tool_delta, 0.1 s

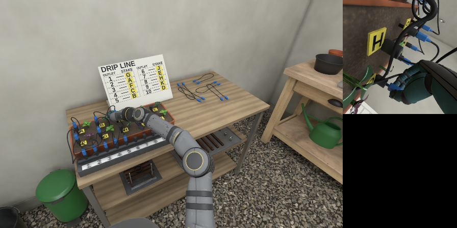R -278 562 705, -34 36 87, -93 1 -37, 8, tips 13 29 105, 17 49 105, 3 49 105. Base. Camera 1544, 0 63 78, 100 0 0

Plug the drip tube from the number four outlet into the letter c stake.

R499500501500505499492t502518493i500488496m500494497 B500500500
